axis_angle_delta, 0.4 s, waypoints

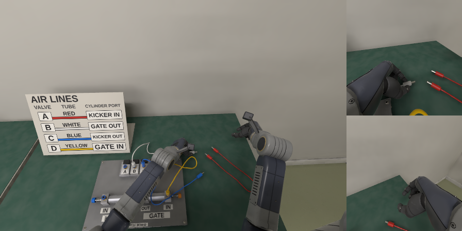R 502 -300 152, 44 37 -82, 64 -76 0, 14, tips 15 26 124, 15 67 126, 6 44 74, -10 40 66, -21 39 59. L 492 -108 15, 2 -58 -81, -100 -5 1, 2, tips 15 -34 125, 16 -58 126, 7 -45 64, -10 -42 58, -22 -41 52. Base. Camera 112 -5 695, 68 -3 -74, -5 -100 0

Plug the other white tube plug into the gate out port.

right position: 0.0 0.0 0.0; gripper: 1.4; thumb: 0.0 0.0 0.0; index: 0.0 0.0 0.0; middle: 0.0 -0.1 -0.1; little: -0.1 0.0 0.0
left position: 0.0 0.1 0.7; rotation: 0.78 -0.56 -0.28 0.1; gripper: 0.0; thumb: 0.0 -0.8 -0.2; index: 0.1 0.6 -0.2; middle: 0.0 0.1 0.1; ring: 0.0 0.0 0.0; little: 0.0 0.0 0.0
base: 0.0 0.0 0.0
